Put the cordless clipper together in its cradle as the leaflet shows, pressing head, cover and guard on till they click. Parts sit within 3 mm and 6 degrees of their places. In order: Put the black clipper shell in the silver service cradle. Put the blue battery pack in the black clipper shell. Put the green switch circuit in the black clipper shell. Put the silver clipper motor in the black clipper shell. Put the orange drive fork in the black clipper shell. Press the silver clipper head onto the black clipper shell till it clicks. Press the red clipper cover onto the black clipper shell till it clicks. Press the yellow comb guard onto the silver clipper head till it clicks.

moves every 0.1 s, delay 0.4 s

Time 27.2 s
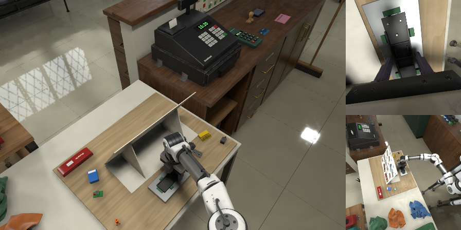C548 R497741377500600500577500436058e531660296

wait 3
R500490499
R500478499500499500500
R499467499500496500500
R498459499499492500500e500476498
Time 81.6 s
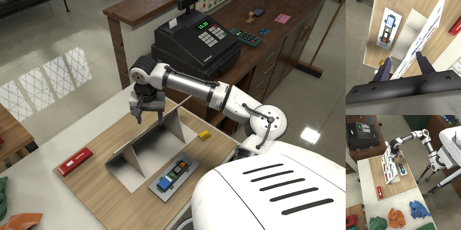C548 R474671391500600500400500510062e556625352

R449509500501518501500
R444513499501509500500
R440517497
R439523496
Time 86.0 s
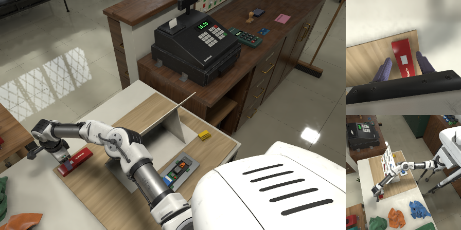C548 R380737385500600500424500565062e461651354

R499511499
R500511499
R500511499
R500512500
R500510500
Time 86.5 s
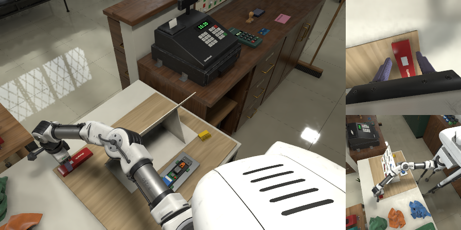C548 R380739385500600500424500565062e460653353

R500507500
R500504500e502508502
hold
hold
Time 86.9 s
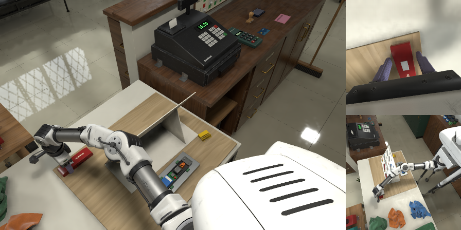C548 R380744384500600500424500565062e460656353

R500500500500499500460
R500500500500499500460
R500500500500500500460
hold
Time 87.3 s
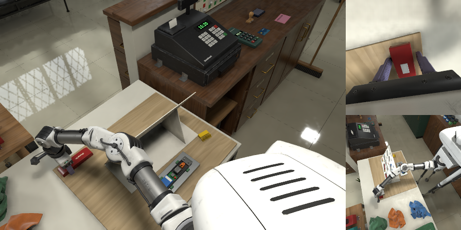C548 R380745384500600500424500565062e460658354

R500500500500500500460
R500500500500500500490
R500500500500500500490
R500500500500500500490
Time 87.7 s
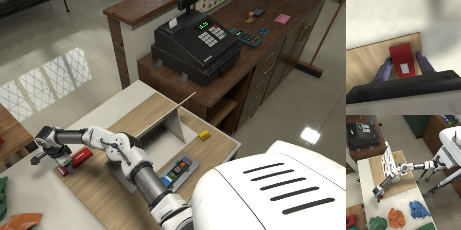C548 R380745384500600500424500565055e460659354

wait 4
R500493500
R500486500
R500476499
R499471499e504480500
R500474499
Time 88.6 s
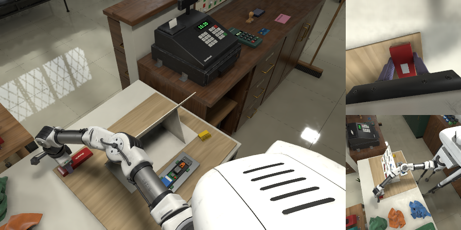C548 R380745384500600500424500565045e460659354

R500482499
R500491500
R500497500
hold
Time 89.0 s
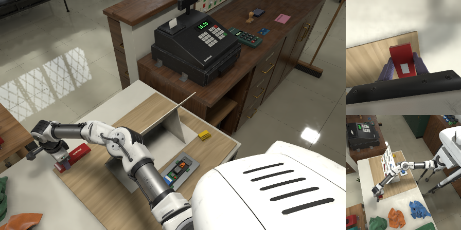C548 R380735384500600500424500565045e462653355

hold
R500490500500496500500
R501478500500491500500
R503465500500486499500
R505456500499482499500e507477499
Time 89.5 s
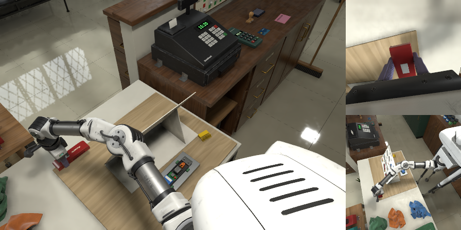C548 R380731384500600500424500565045e462650355

R510448501499478499500e512471500
R517443500499475499500e520468502
R526443499499473499500e529467504
R534447497498472499500e540476509
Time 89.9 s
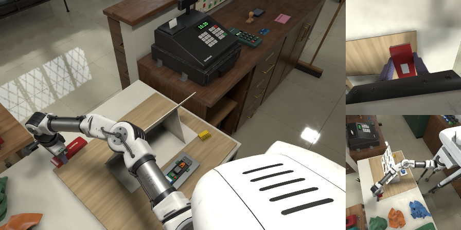C548 R381723384500600500416500555045e464646355

R544453496498472499500e549488516
R551460497498473499500e555496517
R556464497498473500500e556494513
R557466495498472500500e555488506
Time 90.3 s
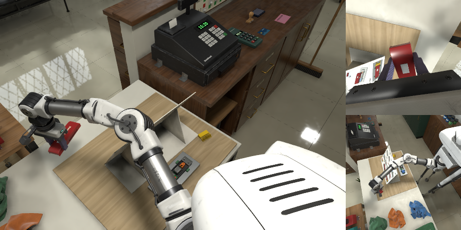C548 R390696384501600499401501516045e477630358

R557466489498472499500e555484499
R557467484498473499500e554485495
R554468478498473499500e551488493
R551469474498472499500e548490491
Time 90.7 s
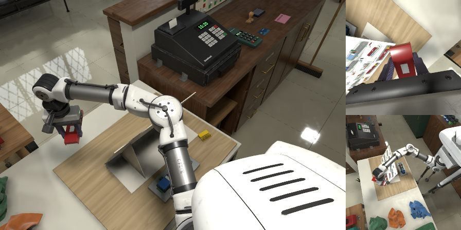C548 R412679383502600498403501474045e502626363

R551470473498472500500e547493489
R553472474497473500500e548499488
R558478482497473499500e549505487
R562485492498472499500e551508484
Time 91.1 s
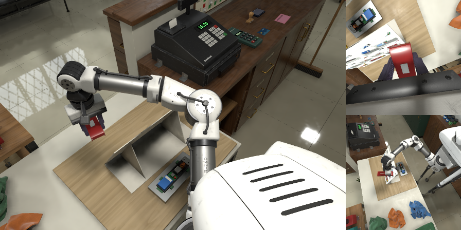C548 R435664376503600498422501437045e524620361

R563494505497472500500e550516485
R563502516497473500500e547518483
R559514522497473500500e545514478
R554527522498472500500e540510475
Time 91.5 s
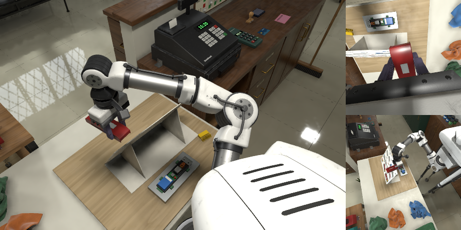C548 R456654367504600497449500414045e540620357

R543542519498472500500e534513479
R533554515498473501500e527517484
R523561511498473501500e521521490
R516563508498472501500e515521494
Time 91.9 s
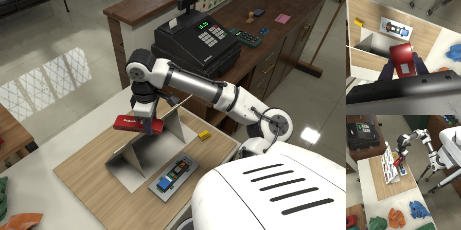C548 R483655373505600496489496401045e561626350

R511564505498472501500e511527499
R508565503498472501500e509535502
R504564503498473501500e506537504
R502562503498475501500e502535505
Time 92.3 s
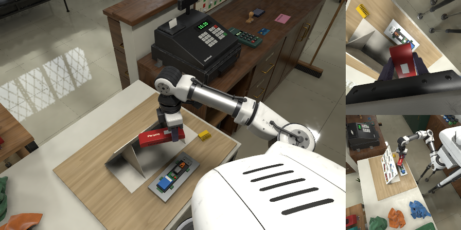C548 R498677380506600494530493405045e573633343

R501557501499484501500e500531504
R501551500500494501500e500527502
R501541499e501522501
R501531499500500500500e500515501
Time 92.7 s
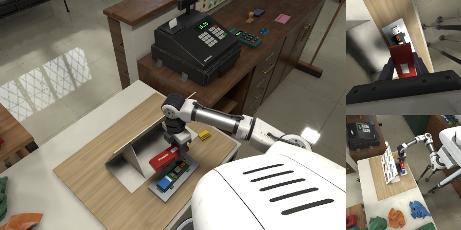C548 R501709382508599493569490429045e577651344

R501520500
R501511501
R501504501
hold
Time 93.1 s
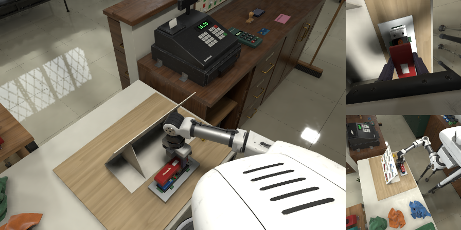C548 R502728382507600493576490436045e577659345

hold
hold
R500502501
R501504501
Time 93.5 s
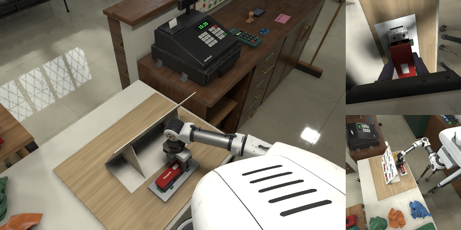C548 R502734383508599493576490436045e577662345

R501503499
R502501498501500501500
R501502498504500504500
R501503499506500507500
R500504500505500506500
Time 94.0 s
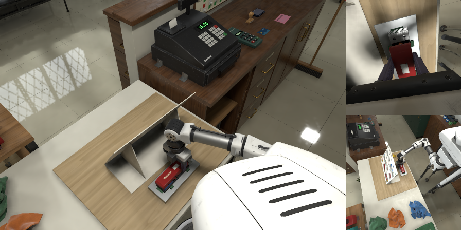C548 R502735383508599493576490436045e577662345

R499505502
R500507502
R500506501
R501505500
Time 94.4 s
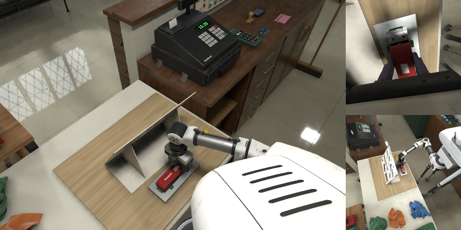C548 R503736382502600498577497436045e581664341

hold
hold
R500501500501500499500
R500498500
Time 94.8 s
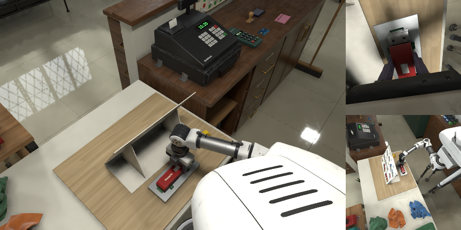C548 R503737383500600500577500436045e582666340

R501498500501500499500
hold
R501498500501500499500
hold
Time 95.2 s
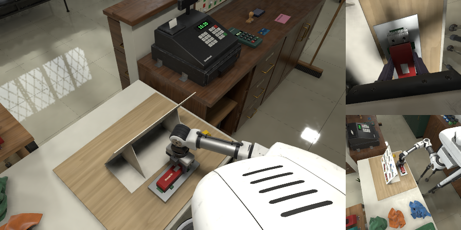C548 R503737383500600500577500436045e582666340

hold
R500500500500500500500
hold
R499501501499500501500
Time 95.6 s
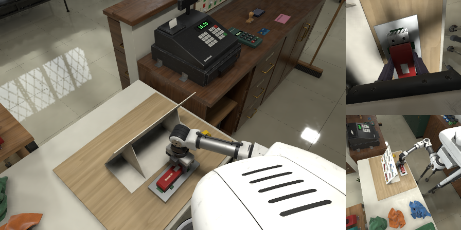C548 R503737383501600502576501436045e582665340

R499502501
R500503501499500501500
R500503500500500500514
R500502500500500500513
R500501500
hold
